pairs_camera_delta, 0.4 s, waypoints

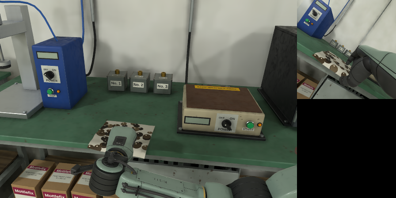R -91 168 807, 5 44 90, 13 -90 43, 31, tips 19 21 149, 20 91 150, 8 52 89, -13 48 80. Camera 1385, 1 -90 -43

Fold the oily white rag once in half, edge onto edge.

position x=+15 y=+9 z=+4 rotation rx=+10.5 ry=+3.2 rz=-0.2 grip=-1 thumb thumb_x=+0 thumb_y=+1 thumb_z=-1 index index_x=+0 index_y=+1 index_z=+0 middle middle_x=+0 middle_y=+0 middle_z=+0 ring ring_x=+0 ring_y=+0 ring_z=+0
